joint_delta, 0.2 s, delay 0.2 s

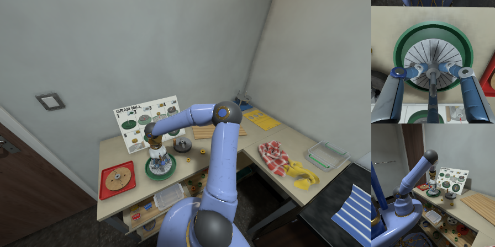R joints -133 -43 -107 117 -49 60 -9, 448 60 51, -1 0 -100, 49 87 -1, 26, tips 0 -21 147, 18 10 146, -18 10 146. Torso joints 487. Base. Camera 16 113 682, 69 -35 -64, -45 -89 0

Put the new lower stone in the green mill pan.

R500500500500500500500512t500493500i505503500m495503500 B500500500
